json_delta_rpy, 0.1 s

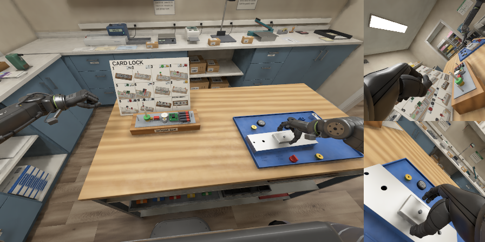R 430 -516 64, 0 0 -100, 100 5 0, 61, tips 13 3 104, 20 76 105, 5 77 105, -8 34 55, -18 33 50. L 597 319 171, 29 -62 -73, -24 69 -68, 0, tips 29 -54 85, 17 -35 54, 4 -34 54, -8 -32 49, -19 -32 46. Base. Head -5 48. Camera 131 -7 546, 67 -6 -74, -9 -100 0

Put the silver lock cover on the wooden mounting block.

{"right": {"position": {"x": 0.0, "y": -0.2, "z": -2.2}}}
